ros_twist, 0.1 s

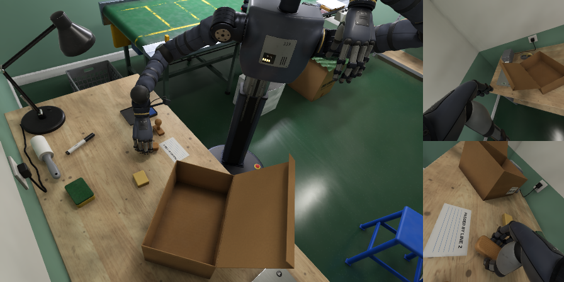R 422 -455 28, 0 0 -100, 95 32 0, 32, tips 16 22 124, 21 69 125, 4 69 125, -13 68 122, -28 67 110. L 437 86 540, 0 0 -100, -100 0 0, 96, tips 15 12 123, 21 -106 124, 4 -106 125, -13 -107 122, -28 -104 102. Camera 1073 -217 870, -66 2 -75, -12 99 13

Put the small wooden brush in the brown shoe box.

right_twist: {linear: {x: 0.000, y: -0.001, z: 0.023}, angular: {x: 0.00, y: 0.00, z: 0.00}}
right_gripper: {position: 0.016}
right_thumb: {thumb_x: 0.000, thumb_y: 0.000, thumb_z: 0.000}
right_index: {index_x: 0.000, index_y: 0.000, index_z: 0.000}
right_middle: {middle_x: 0.000, middle_y: 0.000, middle_z: 0.000}
right_ring: {ring_x: 0.000, ring_y: 0.000, ring_z: 0.000}
right_little: {little_x: 0.000, little_y: 0.000, little_z: 0.000}
left_twist: {linear: {x: 0.000, y: 0.000, z: 0.000}, angular: {x: 0.00, y: 0.00, z: 0.00}}
left_gripper: {position: 0.096}
left_thumb: {thumb_x: 0.000, thumb_y: 0.000, thumb_z: 0.000}
left_index: {index_x: 0.000, index_y: 0.000, index_z: 0.000}
left_middle: {middle_x: 0.000, middle_y: 0.000, middle_z: 0.000}
left_ring: {ring_x: 0.000, ring_y: 0.000, ring_z: 0.000}
left_little: {little_x: 0.000, little_y: 0.000, little_z: 0.000}
